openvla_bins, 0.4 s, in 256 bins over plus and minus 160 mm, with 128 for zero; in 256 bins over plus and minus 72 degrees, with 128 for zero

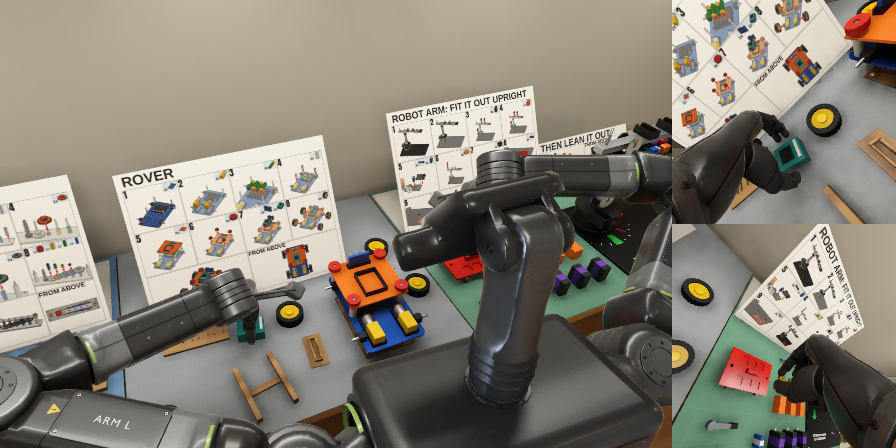R 294 -1 954, 30 71 64, -12 -64 76, 0, tips 15 36 125, 16 57 125, 6 44 74, -9 40 67, -21 39 60. L -166 192 903, 0 77 64, 19 63 -75, 56, tips 15 -11 124, 24 -82 125, 6 -82 125, -10 -40 66, -21 -39 60. Base. Camera 758, 0 -77 -64

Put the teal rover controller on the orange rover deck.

128 128 128 128 128 128 2 128 128 128 128 128 128 128 128 128 128 128 128 128 128 128 128 130 130 128 128 128 149 128 128 128 128 128 128 128 128 128 128 128 128 128 128 128 128 128 128
